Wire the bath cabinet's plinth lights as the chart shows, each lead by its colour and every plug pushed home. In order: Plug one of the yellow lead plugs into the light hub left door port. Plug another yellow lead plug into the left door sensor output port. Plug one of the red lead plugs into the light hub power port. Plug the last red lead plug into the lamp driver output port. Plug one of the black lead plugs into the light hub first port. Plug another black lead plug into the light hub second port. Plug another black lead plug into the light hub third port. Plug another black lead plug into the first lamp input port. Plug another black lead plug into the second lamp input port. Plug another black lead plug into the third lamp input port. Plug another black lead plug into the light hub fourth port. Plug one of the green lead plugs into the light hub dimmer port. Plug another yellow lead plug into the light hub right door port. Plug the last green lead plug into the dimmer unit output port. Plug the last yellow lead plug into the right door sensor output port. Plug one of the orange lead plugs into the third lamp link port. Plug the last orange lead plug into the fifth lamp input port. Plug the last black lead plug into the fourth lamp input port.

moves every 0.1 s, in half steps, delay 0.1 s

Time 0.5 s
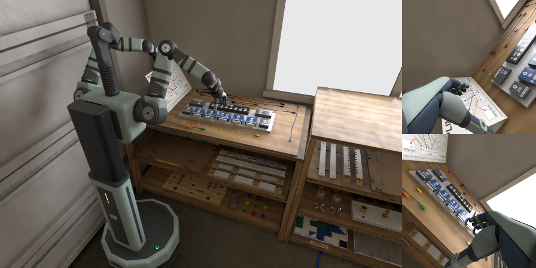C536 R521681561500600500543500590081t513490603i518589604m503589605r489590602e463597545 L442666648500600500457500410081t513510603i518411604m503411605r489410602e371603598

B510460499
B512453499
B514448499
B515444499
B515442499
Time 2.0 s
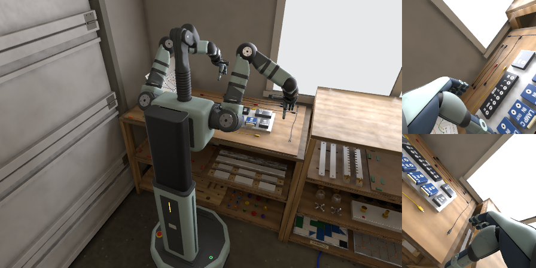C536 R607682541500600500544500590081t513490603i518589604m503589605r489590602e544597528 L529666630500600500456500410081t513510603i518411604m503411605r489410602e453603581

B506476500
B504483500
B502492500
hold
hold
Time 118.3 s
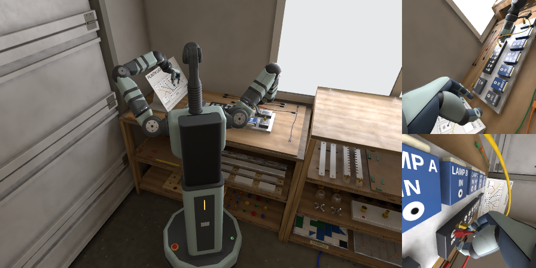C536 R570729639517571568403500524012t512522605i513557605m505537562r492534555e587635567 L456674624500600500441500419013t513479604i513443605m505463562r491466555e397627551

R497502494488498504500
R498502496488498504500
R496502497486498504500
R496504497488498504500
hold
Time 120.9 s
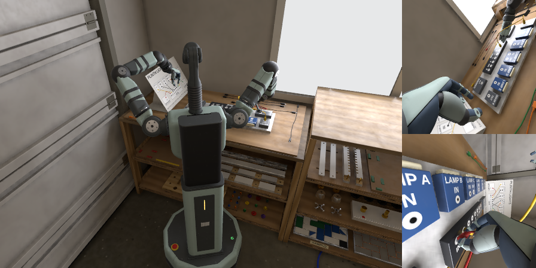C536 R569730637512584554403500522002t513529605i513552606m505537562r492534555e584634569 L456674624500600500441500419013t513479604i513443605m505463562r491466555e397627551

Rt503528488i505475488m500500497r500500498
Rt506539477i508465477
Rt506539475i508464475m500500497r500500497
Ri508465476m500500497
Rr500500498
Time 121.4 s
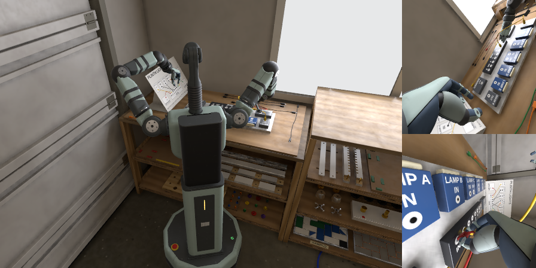C536 R569730638512584554403500522000t512532604i513549605m505537559r492534553e584634569 L456674624500600500441500419013t513479604i513443605m505463562r491466555e397627551

Rm500500497r500500498
Ri508464476r500500498
hold
Rt507539476m500500498r500500498
hold
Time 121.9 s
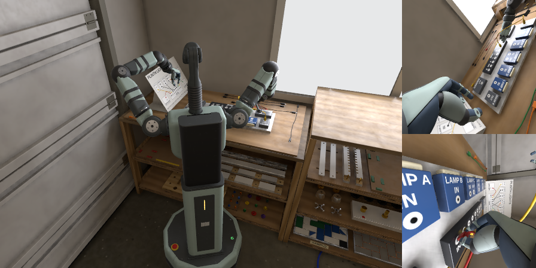C536 R569730637512584554403500523000t511532604i514549605m505538556r492534550e584634569 L456674624500600500441500419013t513479604i513443605m505463562r491466555e397627551

hold
Rt508539475m500500498r500501498
R498496500498502502500
R498494502493506505500
R499492506489510507500
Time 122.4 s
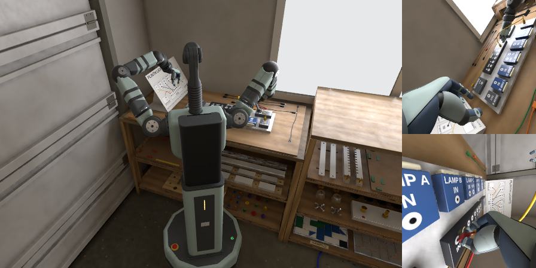C536 R569730638512584552403499524000t506533603i514549605m505538554r492535548e584634569 L456674625500600500441500419013t513479604i513443605m505463562r491466555e397627551

R499490506485514508500t514538477m500500499r500501499
R501490504483516510500t520532481i506473479
R501490504481516510500t512515491i501497499
R501492504481516510500t506504499i498508508r500501499
R499494504481516510500t504497503i497513510m500499499
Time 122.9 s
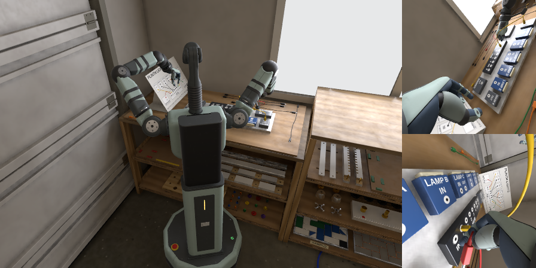C536 R569728639510592537407495537000t510555594i519521590m505540553r492536546e583633569 L456674624500600500441500419013t513479604i513443605m505463562r491466555e397627551

R501496504481516512500t503495504i497513509
R501496504481518512500t503496503i498510506
R501494506481518510500m500498499r500500501
R503494506481516510500t502480508i496518509m500497509r500497509
R503494506481516510500t502483508i497515509r500497510
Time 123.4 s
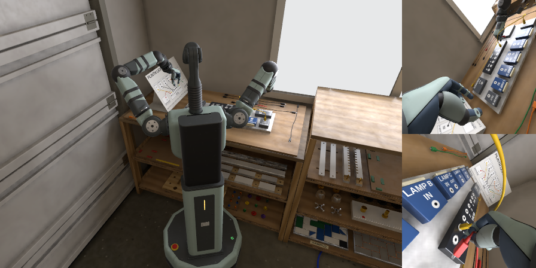C536 R569728640504598519415493552000t510552597i517528596m505539553r492536546e583634570 L456674625500600500441500419013t513479604i513443605m505463562r491466555e397627551

R503496506481518510500t503486507m500498508
R501498504481516510500i498507504r500500503
R502498504483514510500t505493504
R502498504487512508500t505495504i499506503
R500498500491508505500t506498503i499505502
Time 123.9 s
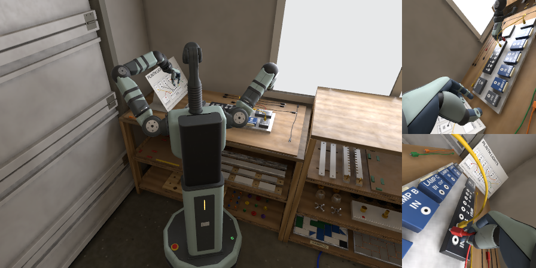C536 R570728642496600502424495565000t507543602i515535602m505536560r492534556e585637572 L456674625500600500441500419013t513479604i513443605m505463562r491466555e397627551

R498498498i499503502
Rt508509497i501496498m500499501r500500499
R498498498500500500500t509524489i504482489m500499499r500500498
Rt512537477i507469475m500500498r500500497
R500498498t511534479i506472477m500500497
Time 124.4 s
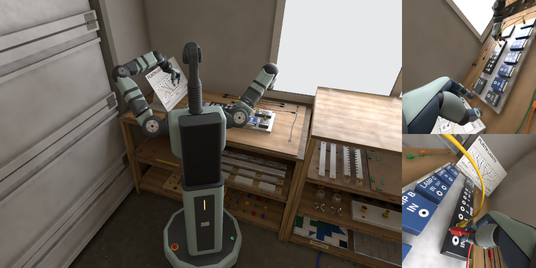C536 R570728642494600499426496567000t507544602i516532601m505538560r492534554e585638572 L456674625500600500441500419013t513479604i513443605m505463562r491466555e397627551

Rt509523487i504484488m500500498r500500498
Rt507511495i500499500m500500498r500500498
Rt507509496i500501501m500500498r500500498
Ri500499500m500500498r500500498
Rr500500498
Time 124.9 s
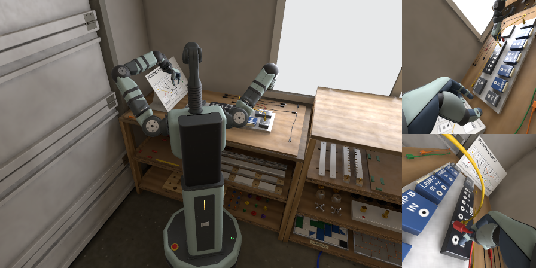C536 R570728642494600499426496567000t508550600i517524597m505541558r492534551e585638572 L456674625500600500441500419013t513479604i513443605m505463562r491466555e397627551

Rr500500498
Ri501496497r500501498
R500496498
R506490503502502498500r500501499
R516482512r500501499
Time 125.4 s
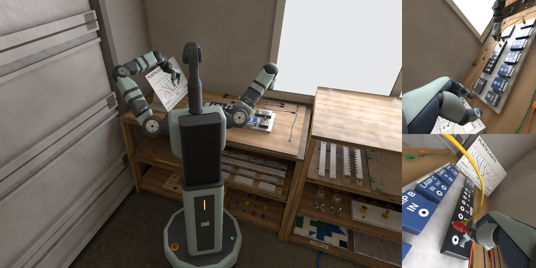C536 R570727642494600499426496567000t507550600i518524597m505541558r492535548e585638572 L456674625500600500441500419013t513479604i513443605m505463562r491466555e397627551

R523472523501504494500
R526466531501506492500r500501499
R521462542501508492500
R517462552499510496500
R510464565500514498500
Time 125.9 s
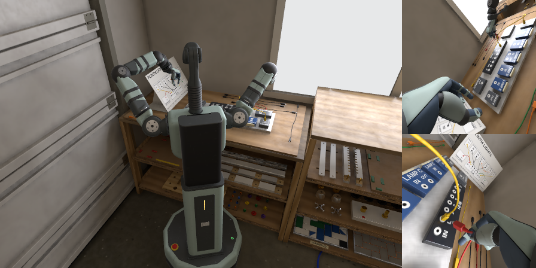C536 R577719651499600500429499571000t507550600i518524597m505541558r492536547e584637574 L456674624500600500441500419013t513479604i513443605m505463562r491466555e397627551

R503466572502516498500
R493470571502516500500i500498499
R486476566500516500500
R476486551500518502500
R467494541500520502500i501497498
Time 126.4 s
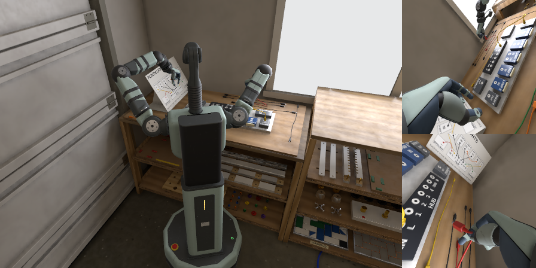C536 R576712670500600500440500580000t507550600i517525598m505541558r492536547e579643583 L456674625500600500441500419013t513479604i513443605m505463562r491466555e397627551

R454500536500520502500
R444504537499520504500
R438508538499520504500
R436510538499520504500
R432512539499520504500
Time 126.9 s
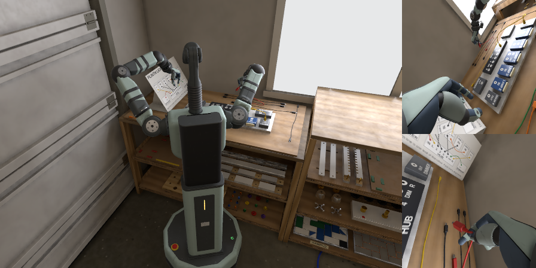C536 R561714682496600498458500591000t507550600i517525597m505541558r492536547e569646592 L456674625500600500441500419013t513479604i513443605m505463562r491466555e397627551

R430514537499520504500
R430514535499520504500
R433512529501520504500
R433516527501518504500
R437520524501514506500
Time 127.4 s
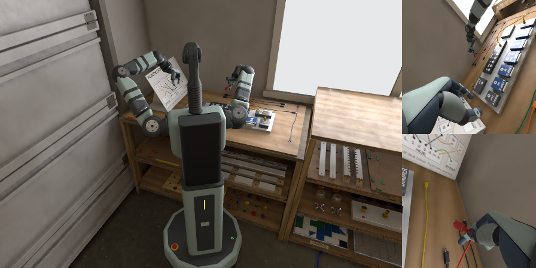C536 R543718692491600498475500597000t507550600i517525597m505541558r492536547e557651599 L456674625500600500441500419013t513479604i513443605m505463562r491466555e397627551

R436528522499512506500
R438532522499512506500
R440536522501514504500
R444538521501514504500
R450542518501512506500
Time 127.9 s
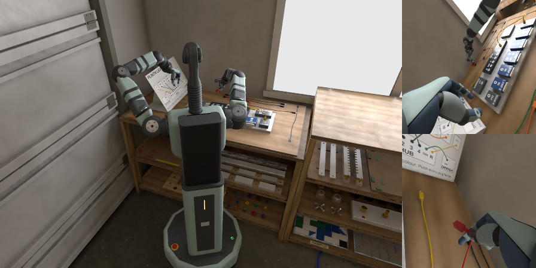C536 R528727698486599498486500599000t507550600i517525597m505541558r492536547e548660604 L456674625500600500441500419013t513479604i513443605m505463562r491466555e397627551

R456546516501512506500
R461548511501510504500
R465548507500508502500
R472540502500506500500
R480532501500504500500
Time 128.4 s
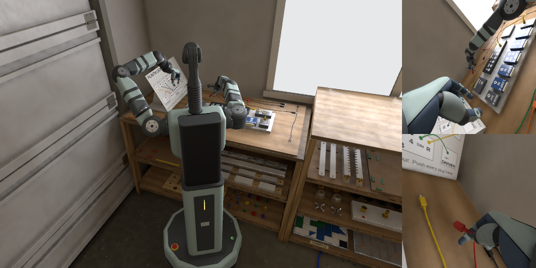C536 R517739702483598499495500600000t507550600i517525597m505541558r492536547e538675607 L456674625500600500441500419013t513479604i513443605m505463562r491466555e397627551

R492518497
hold
hold
hold
hold
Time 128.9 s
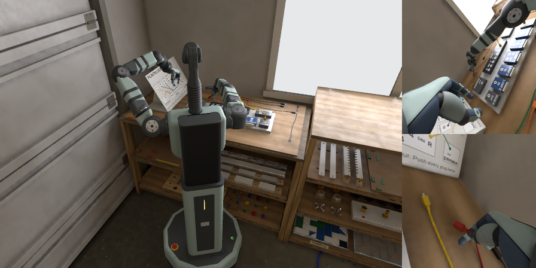C536 R515743703483599499496500600000t507550600i517525597m505541558r492536547e535681607 L456674624500600500441500419013t513479604i513443605m505463562r491466555e397627551

hold
R503498494
hold
R503498494
hold
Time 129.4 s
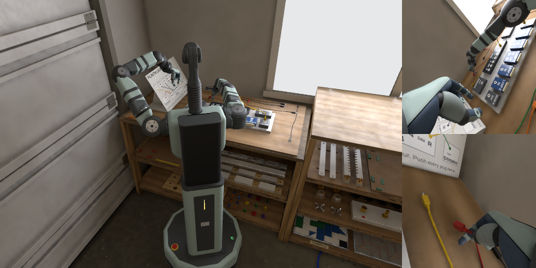C536 R516743703483599499496500600000t507550600i517525597m505541558r492536547e535681607 L456674625500600500441500419013t513479604i513443605m505463562r491466555e397627551

hold
hold
Rt507507497i500499500
Rt506494502i498512505m500497501r500499503
Rt504478504i497521506m500496504r500498506
Rt505475504i496530506m500497503r500498506
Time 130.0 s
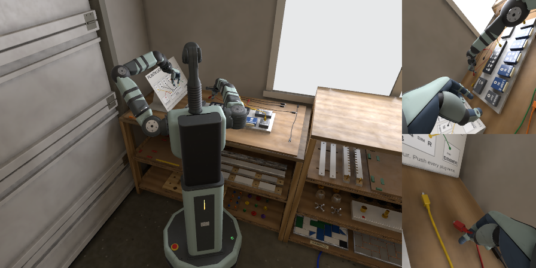C536 R516743703483599499496500600000t507549600i517528599m505540558r492535548e535681607 L456674625500600500441500419013t513479604i513443605m505463562r491466555e397627551

Rt505473504i496533506r500499505
Rt506480503i496532504m500498503r500500504
Rt503491501i498512501m500499501
Ri499500500m500499501r500500501
Ri500495500
